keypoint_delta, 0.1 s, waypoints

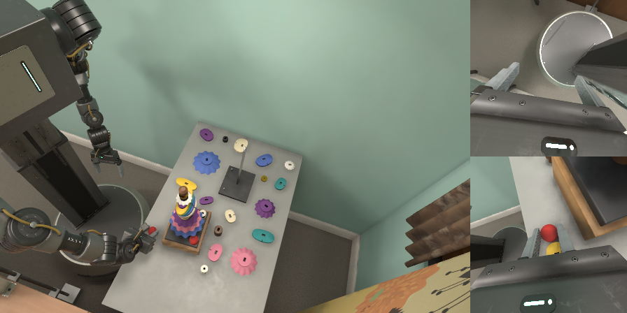R -220 1205 390, 30 72 62, 90 0 -43, 32. L -468 1296 694, 8 93 -36, -97 16 20, 110. Base. Camera 1967, 8 84 53, 100 -9 0

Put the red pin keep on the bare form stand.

R500490499504499500496499504 L501499499
